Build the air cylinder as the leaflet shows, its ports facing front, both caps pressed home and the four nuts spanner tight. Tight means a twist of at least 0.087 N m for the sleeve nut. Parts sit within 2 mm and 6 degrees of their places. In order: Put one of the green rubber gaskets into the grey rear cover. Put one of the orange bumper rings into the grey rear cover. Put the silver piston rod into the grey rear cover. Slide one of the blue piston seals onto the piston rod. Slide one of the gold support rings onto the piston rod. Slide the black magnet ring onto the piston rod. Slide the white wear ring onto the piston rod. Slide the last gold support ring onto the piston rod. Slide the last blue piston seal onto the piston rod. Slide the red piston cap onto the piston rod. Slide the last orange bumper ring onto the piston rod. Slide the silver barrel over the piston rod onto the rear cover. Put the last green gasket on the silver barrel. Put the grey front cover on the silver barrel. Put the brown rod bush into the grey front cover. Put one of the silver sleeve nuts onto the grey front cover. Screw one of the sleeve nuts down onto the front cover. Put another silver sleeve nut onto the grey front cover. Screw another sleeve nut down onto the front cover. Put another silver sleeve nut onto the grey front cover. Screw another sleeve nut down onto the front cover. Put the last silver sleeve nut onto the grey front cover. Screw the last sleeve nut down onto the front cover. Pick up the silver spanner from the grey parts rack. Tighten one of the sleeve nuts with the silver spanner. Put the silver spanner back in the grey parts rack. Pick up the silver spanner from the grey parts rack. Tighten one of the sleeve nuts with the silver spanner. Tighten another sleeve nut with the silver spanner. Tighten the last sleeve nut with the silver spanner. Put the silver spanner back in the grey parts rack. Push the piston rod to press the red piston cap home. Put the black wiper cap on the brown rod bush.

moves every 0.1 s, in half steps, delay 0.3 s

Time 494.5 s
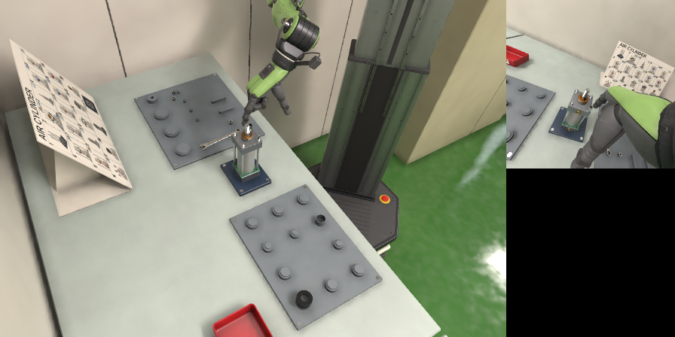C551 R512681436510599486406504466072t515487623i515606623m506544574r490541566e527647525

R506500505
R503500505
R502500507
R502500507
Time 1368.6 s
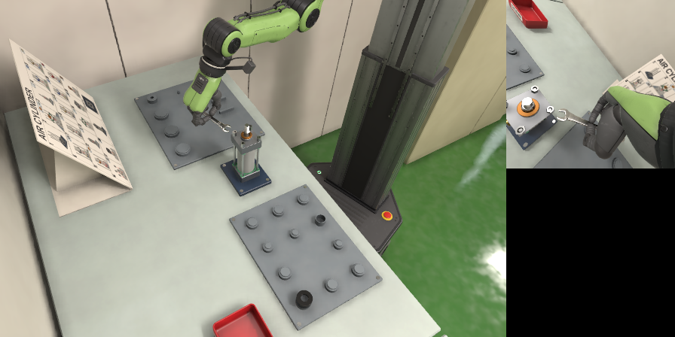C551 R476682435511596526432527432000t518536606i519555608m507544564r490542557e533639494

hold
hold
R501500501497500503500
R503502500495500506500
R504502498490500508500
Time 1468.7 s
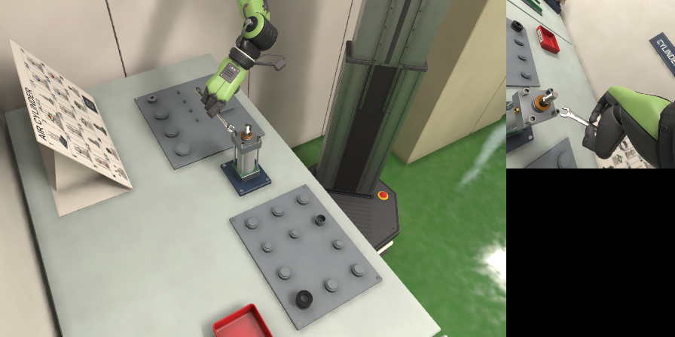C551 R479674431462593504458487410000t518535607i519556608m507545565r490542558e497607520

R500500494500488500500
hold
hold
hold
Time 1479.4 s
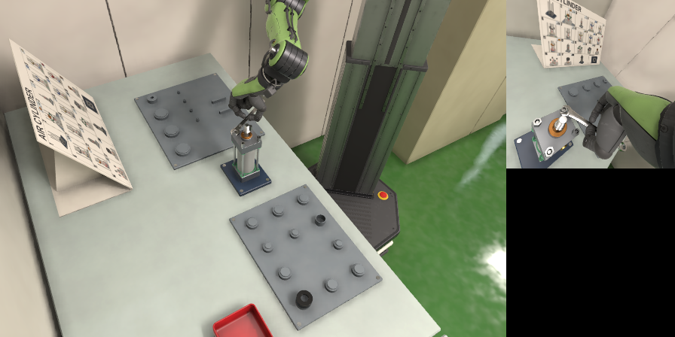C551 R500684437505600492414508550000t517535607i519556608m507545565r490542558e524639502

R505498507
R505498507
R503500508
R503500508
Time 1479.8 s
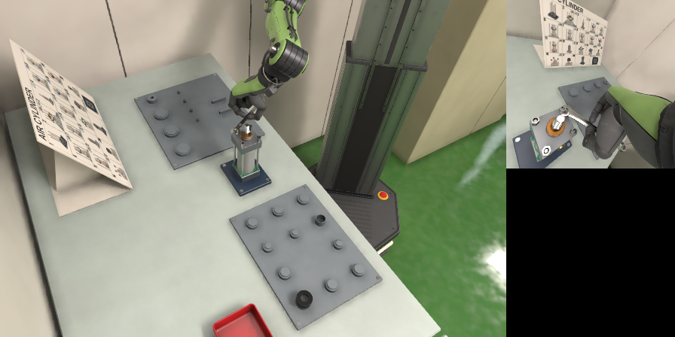C551 R501684438505600492413508549000t518535607i519556608m507545565r490542558e524639504

R502498507
R502498504
hold
R501500501
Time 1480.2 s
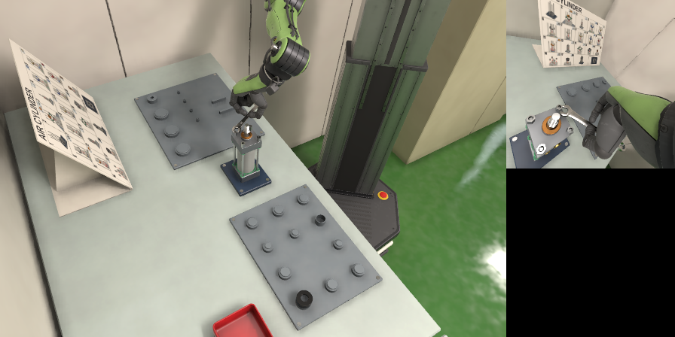C551 R501684440504600492413508549000t518535607i519555608m507545565r490542558e524639505

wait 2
R496496504501492501500
R493494510503482503500
R491492513506478503500
R494492513506478503500
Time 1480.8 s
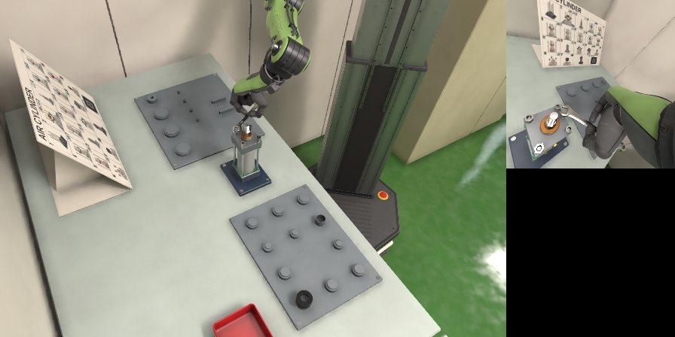C551 R501684440504600492413507549000t518535607i519555608m507545565r490542558e524639506

R495490512506476503500
R495490512506476503500
R495490512507478504500
R495490512507478504500
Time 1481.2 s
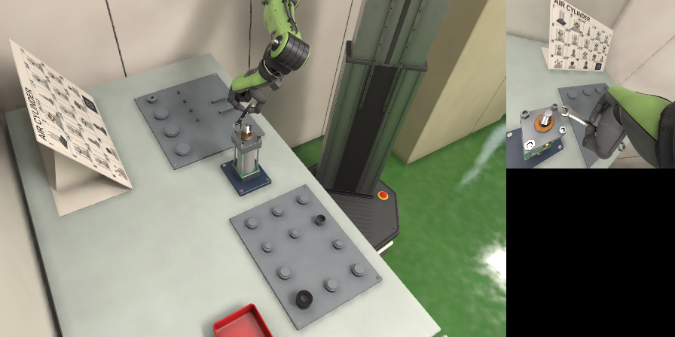C551 R500682443503600496407504536000t518535607i519555608m507545565r490542558e521636510

R495490512507476504500
R496488510507476504500
R498488509507478504500
R498488509507478504500
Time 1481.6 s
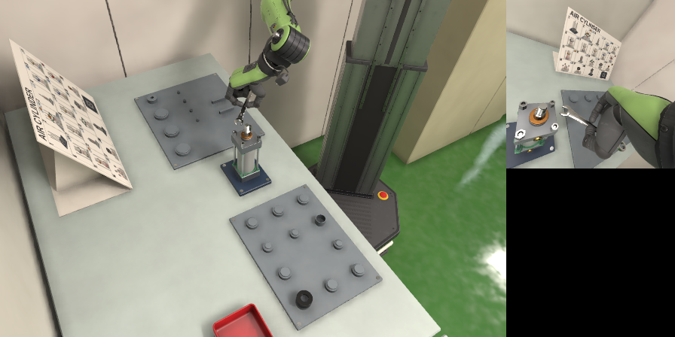C551 R498680446501600502402501518000t518535607i519555608m507545565r490542558e517632515

R498490509507476504500
R496490510507476504500
R498490511509478502500
R499490510509478502500
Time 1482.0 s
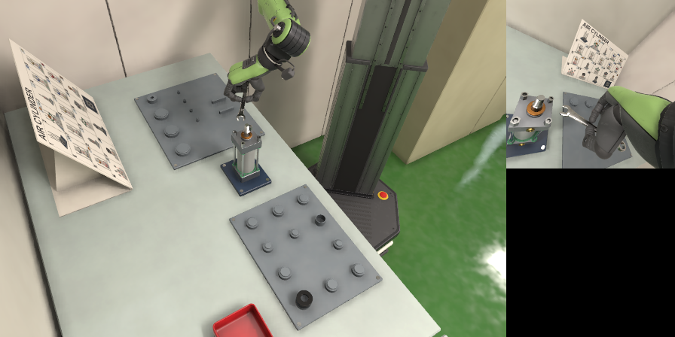C551 R497678448498600507400498501000t518535607i519555608m507545565r490542558e514628519

R499492507509480502500
R500492506509482502500
R502494504504488501500
R501496501501492501500
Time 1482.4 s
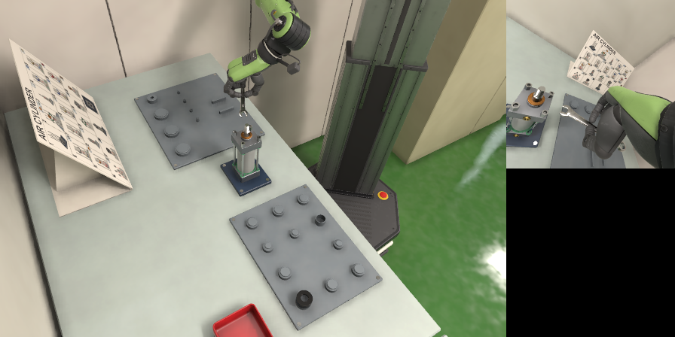C551 R497676450494599513401496484000t518535607i519555608m507545565r490542558e511624522

hold
hold
hold
B500500505
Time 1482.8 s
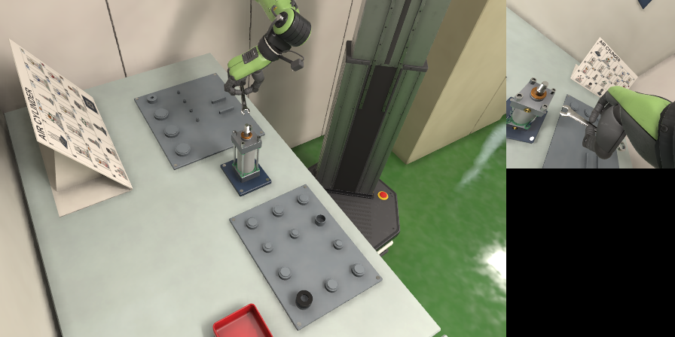C551 R496675451491598515403495476000t518535607i519555608m507545565r490542558e510622523

B500500518
B500500532
B500500537
B500500529
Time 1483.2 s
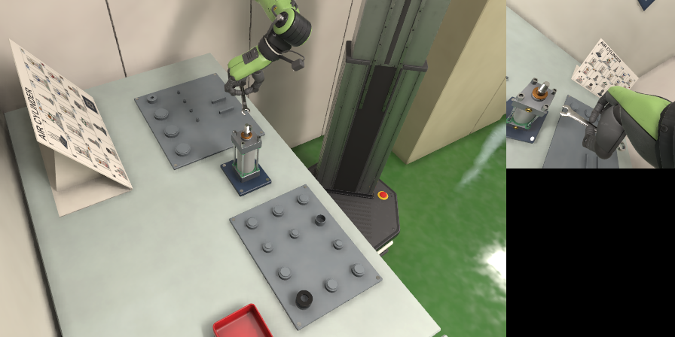C551 R497675449491598515404495474000t518535607i519555608m507545565r490542558e509622521

hold
R500500503
hold
hold
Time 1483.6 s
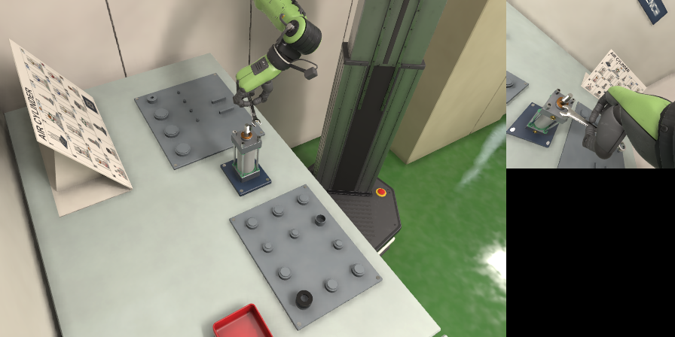C551 R502675439490598514406495466000t518535607i519555608m507545565r490542558e508622512

hold
hold
R500500497500496500500
R497500495501490501500
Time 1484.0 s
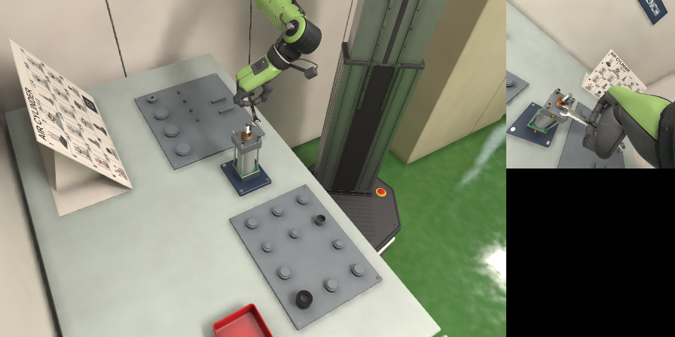C551 R502675440490598514406495467000t518535607i519555608m507545565r490542558e508622513

R495500490503486503500
R495500488504482501500
R495502485503480503500
R495502485503478503500
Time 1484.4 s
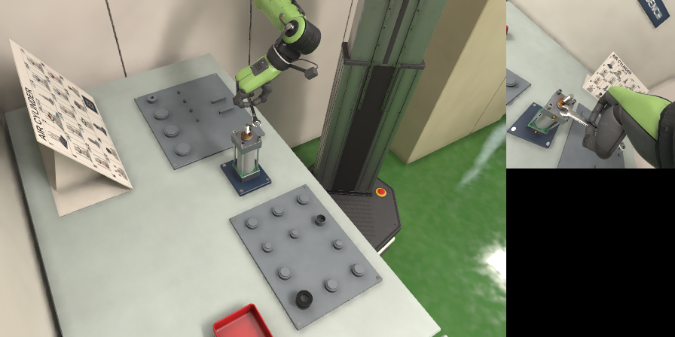C551 R501675439488598515408495461000t518535607i519555608m507545565r490542558e508621513

R494500486503478503500
R494500486503480503500
R495502485503480503500
R496502483503480503500
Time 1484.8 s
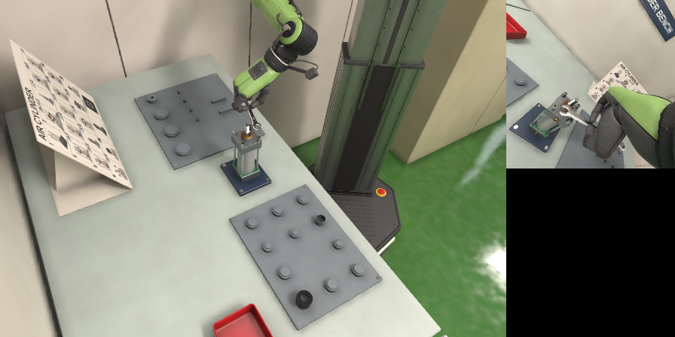C551 R500675436485598515414495449000t518535607i519555608m507545565r490542558e506620513

R496502483503480503500
R496502486500480503500
R497500489500484503500
R497500492501488501500
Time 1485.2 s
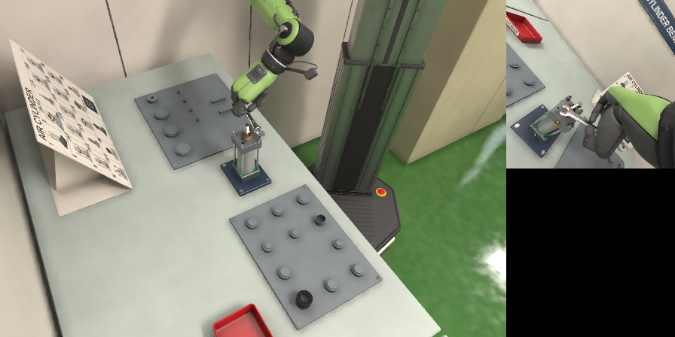C551 R499676433480597515424494436000t518535607i519555608m507545565r490542558e505618512

R500500494501494501500
hold
hold
hold
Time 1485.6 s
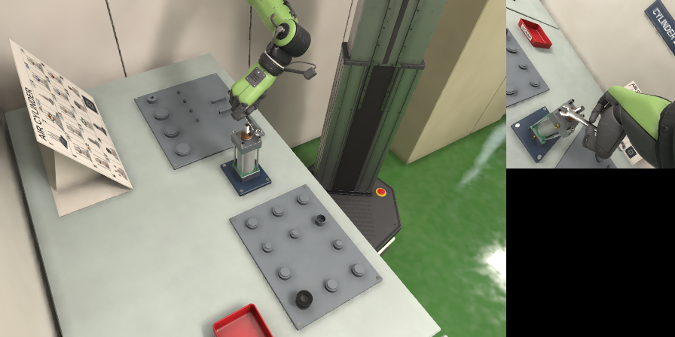C551 R498676431477596514430494429000t518535607i519555608m507545565r490542558e504617512

R500504500499500499500
R500508500497500497500
R500510500497498497500
R501510501
R501508501499500499500
